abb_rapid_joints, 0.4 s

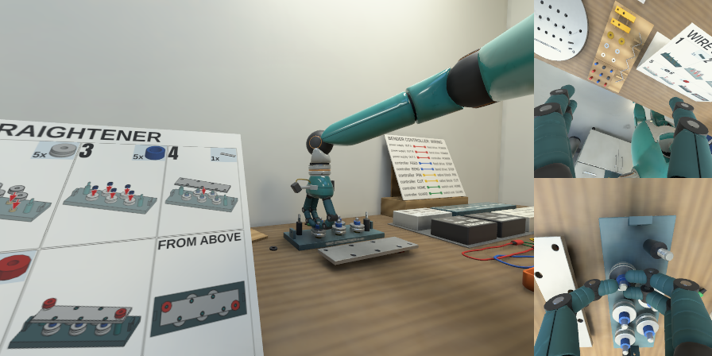R joints 89 95 -89 91 103 -73 36, 449 -495 43, 0 -1 -100, 93 -37 1, 6, tips 0 -14 129, 12 11 131, -12 7 131. L joints 131 69 -84 71 -65 114 -55, 487 283 377, 0 0 -100, 0 -100 0, 126, tips 0 75 145, 12 -74 147, -12 -74 147. Torso joints 463. Base. Head -41 2. Camera 175 -60 201, 75 -66 -4, -66 -75 0
T_ROB_R: MoveAbsJ [89.1,94.6,-89.4,91.0,102.8,-73.0,35.6], vmax, fine, tool0;
T_ROB_R: g_MoveTo 6.1;
T_ROB_R: Set_thumb [0.0,-14.1,129.0];
T_ROB_R: Set_index [11.5,10.9,130.9];
T_ROB_R: Set_middle [-11.5,7.2,130.7];
T_ROB_L: MoveAbsJ [131.5,68.8,-83.6,70.8,-64.8,114.5,-55.2], vmax, fine, tool0;
T_ROB_L: g_MoveTo 126.1;
T_ROB_L: Set_thumb [0.0,75.1,145.4];
T_ROB_L: Set_index [11.5,-74.1,146.5];
T_ROB_L: Set_middle [-11.5,-74.1,146.5];
Set_torso [463.4];
Set_base [0.0,0.0,0.0];
Set_head [-41.3,2.1];

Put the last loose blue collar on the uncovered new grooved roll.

T_ROB_R: MoveAbsJ [88.5,94.3,-89.4,90.7,102.7,-72.3,35.4], vmax, fine, tool0;
T_ROB_R: g_MoveTo 0.0;
T_ROB_R: Set_thumb [0.0,-10.4,127.2];
T_ROB_R: Set_index [11.5,4.6,127.3];
T_ROB_R: Set_middle [-11.5,5.6,129.7];
T_ROB_L: MoveAbsJ [131.5,68.6,-83.6,70.7,-64.8,114.5,-55.2], vmax, fine, tool0;
Set_base [0.0,-0.1,0.0];
Set_head [-41.2,2.1];
